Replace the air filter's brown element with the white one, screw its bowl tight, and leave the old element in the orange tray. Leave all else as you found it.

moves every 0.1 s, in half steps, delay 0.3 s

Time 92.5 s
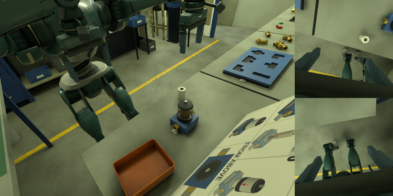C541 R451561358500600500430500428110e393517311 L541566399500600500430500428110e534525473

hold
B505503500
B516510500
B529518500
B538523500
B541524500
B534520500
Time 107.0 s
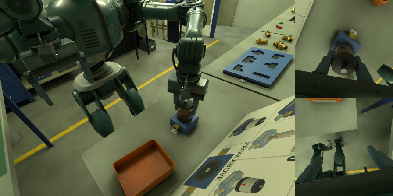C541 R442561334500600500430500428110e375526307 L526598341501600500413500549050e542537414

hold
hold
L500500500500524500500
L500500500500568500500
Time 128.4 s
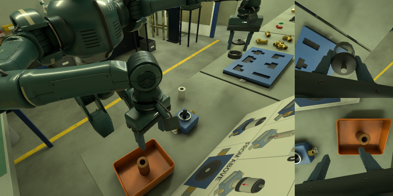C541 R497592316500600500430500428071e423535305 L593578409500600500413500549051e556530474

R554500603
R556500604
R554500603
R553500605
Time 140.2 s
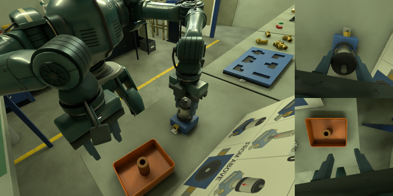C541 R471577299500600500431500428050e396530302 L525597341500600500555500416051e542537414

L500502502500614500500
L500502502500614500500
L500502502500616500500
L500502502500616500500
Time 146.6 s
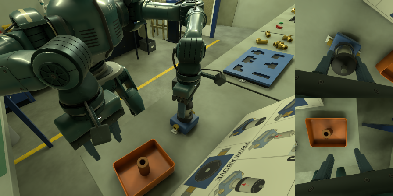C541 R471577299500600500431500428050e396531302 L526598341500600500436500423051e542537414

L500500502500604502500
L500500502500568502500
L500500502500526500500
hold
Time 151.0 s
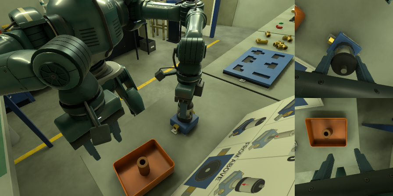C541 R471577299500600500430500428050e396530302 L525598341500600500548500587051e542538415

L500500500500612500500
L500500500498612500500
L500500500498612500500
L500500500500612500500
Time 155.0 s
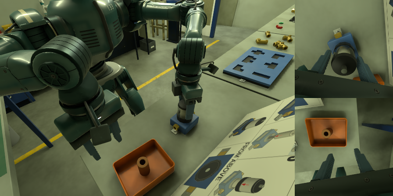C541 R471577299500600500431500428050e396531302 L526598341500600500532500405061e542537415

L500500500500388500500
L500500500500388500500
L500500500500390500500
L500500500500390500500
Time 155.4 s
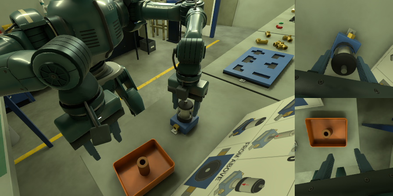C541 R471577299500600500431500428050e396531302 L526598341500600500587500450061e542537415

L500500500500388500500
L500500500502388500500
L500500500502388500500
L500500500500386500500
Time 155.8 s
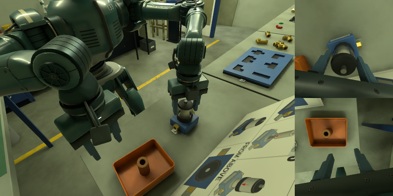C541 R471577299500600500431500428050e396531302 L525598341500600499596500527061e542537415

L500500500500412498500
L500500500500456498500
hold
hold
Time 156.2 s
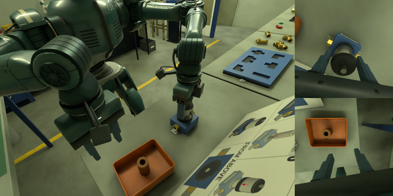C541 R471577299500600500431500428050e396531302 L525598341500600500547501588061e542537415

L500500500500502502460
L500500500500500502460
L500500500500500500460
L500500500500500500460
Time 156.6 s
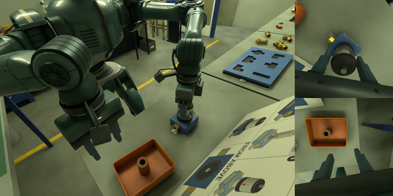C541 R471577299500600500431500428050e396531302 L525598341500600500537500593061e542537414

L500500500500500500490
L500500500500500500490
L500500500500524500490
L500500500500568500500
L500500500500598500500
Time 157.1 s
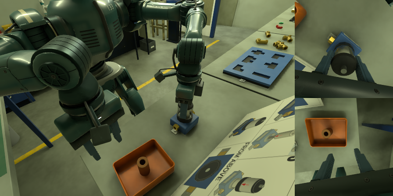C541 R471577299500600500431500428050e396531302 L525598341500600500537501593051e542537415

L500500500500608500500
L500500500500612500500
L500500500500612500500
L500500500500610500500
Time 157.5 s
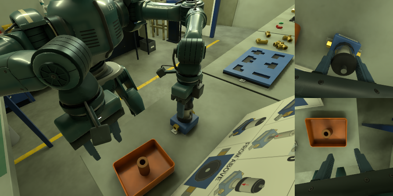C541 R471577299500600500431500428050e396531302 L525598341500600500571500570051e542537415

L500500500500610500500
L500500500500612500500
L500500500500614500500
L500500500500612502500
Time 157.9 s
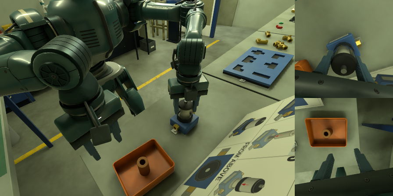C541 R471577299500600500431500428050e396531302 L525599341500600500600500497051e542537414

L500500500500612502500
L500500500500610502500
L500500500500612502500
L500500500500612502500
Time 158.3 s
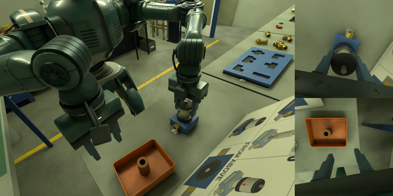C541 R471577299500600500431500428050e396531302 L526599341500600500566500425051e542538414

L500500500500612502500
L500500500500610502500
L500500502500612502500
L500500502500612500500
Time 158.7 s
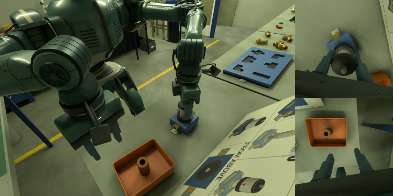C541 R471577299500600500431500428050e396531302 L526599341500600500491500400051e542538414

L500500502500612500500
L500500502500612502500
L500500502500612502500
L500500502500590502500
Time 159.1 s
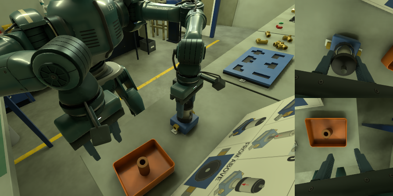C541 R471577299500600500430500428050e396531302 L526599341500600500422500437051e542538414

L500500500500548500500
L500500498500522500490
L500500498500510500490
L500500498498508500490
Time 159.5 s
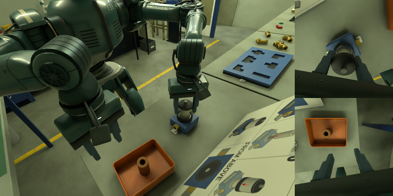C541 R471577299500600500431500428050e396531302 L525599342500600500400500503051e542538415

hold
hold
hold
L500500498500504500515
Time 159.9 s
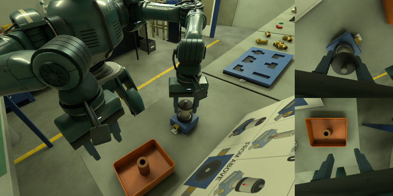C541 R471577299500600500431500428050e396531302 L526599342500600500401500510051e542538414

hold
hold
hold
hold
hold
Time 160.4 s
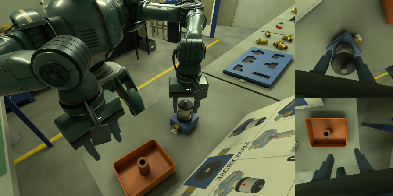C541 R471577299500600500430500428050e396531302 L526599341500600500401500512061e542538414

L500488500500500500505
L500464502e504474503
L500436502500500500512
L499416506
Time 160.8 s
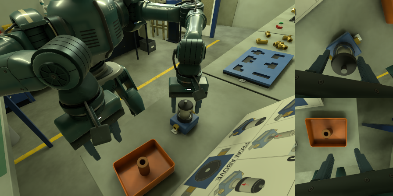C541 R471577299500600500431500428050e396531302 L526599341500600500401500513066e542538414

L495418523500496500500
L490434547500492500500
L487454573500486500500
L483464592500482500500
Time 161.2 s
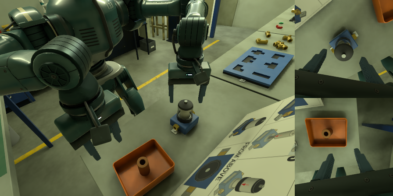C541 R471578299500600500430500428050e395530302 L525582343500600500401500512080e543529416

L483472592502484500500
L485480572502486500500
L491488545
L496496520502496500500
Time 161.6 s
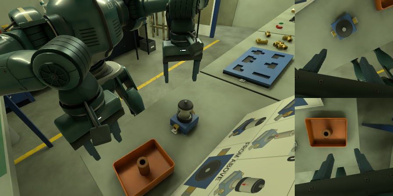C541 R471577299500600500431500428050e395530302 L522575358500600499400500502080e548526426

hold
hold
hold
hold
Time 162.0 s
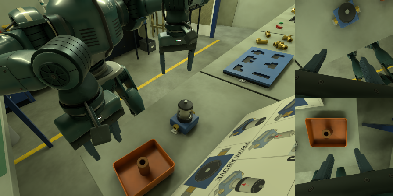C541 R471577299500600500430500428050e395530302 L521572366500600500400500497080e552525434

hold
hold
hold
hold
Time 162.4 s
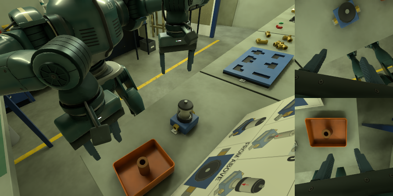C541 R471577299500600500430500428050e395530302 L521572366500600500400500497080e552525434

hold
hold
hold
hold
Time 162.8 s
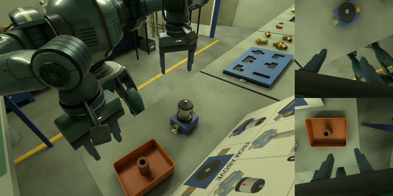C541 R471577299500600500431500428050e395530302 L521572366500600500400500497080e552525434

done
